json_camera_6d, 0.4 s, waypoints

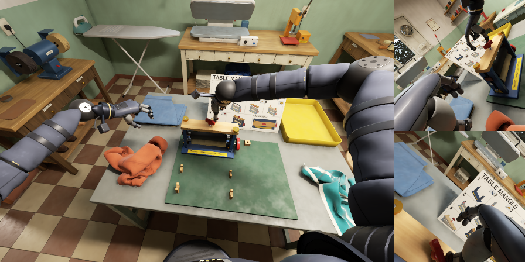R 83 -77 717, 0 66 75, 2 -75 66, 63, tips 16 11 124, 23 89 126, 6 89 125, -10 40 66, -22 39 59. L -227 -44 675, 29 43 86, -74 67 -9, 49, tips 15 -15 125, 24 -79 126, 6 -79 125, -10 -40 66, -21 -39 59. Base. Camera 708, 0 -65 -76
{"right": {"position": [0.083, -0.077, 0.717], "rotation": [-1.000, -0.012, 0.014, 0.018, -0.753, 0.658], "gripper": 0.063, "thumb": [0.016, 0.011, 0.124], "index": [0.023, 0.089, 0.126], "middle": [0.006, 0.089, 0.125], "ring": [-0.010, 0.040, 0.066], "little": [-0.022, 0.039, 0.059]}, "left": {"position": [-0.227, -0.044, 0.675], "rotation": [0.613, 0.604, -0.509, -0.736, 0.671, -0.090], "gripper": 0.049, "thumb": [0.015, -0.015, 0.125], "index": [0.024, -0.079, 0.126], "middle": [0.006, -0.079, 0.125], "ring": [-0.010, -0.040, 0.066], "little": [-0.021, -0.039, 0.059]}, "base": [0.000, 0.000, 0.000]}

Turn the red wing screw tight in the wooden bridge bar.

{"right": {"position": [0.048, -0.067, 0.709], "rotation": [-1.000, -0.002, 0.004, 0.004, -0.754, 0.656], "gripper": 0.071, "thumb": [0.013, 0.002, 0.124], "index": [0.023, 0.090, 0.126], "middle": [0.006, 0.089, 0.125], "ring": [-0.010, 0.040, 0.065], "little": [-0.021, 0.039, 0.058]}, "left": {"position": [-0.227, -0.044, 0.675], "rotation": [0.613, 0.605, -0.508, -0.736, 0.671, -0.090], "gripper": 0.050, "thumb": [0.015, -0.015, 0.125], "index": [0.024, -0.079, 0.126], "middle": [0.006, -0.080, 0.125], "ring": [-0.010, -0.040, 0.065], "little": [-0.022, -0.039, 0.059]}, "base": [0.000, 0.000, 0.000]}
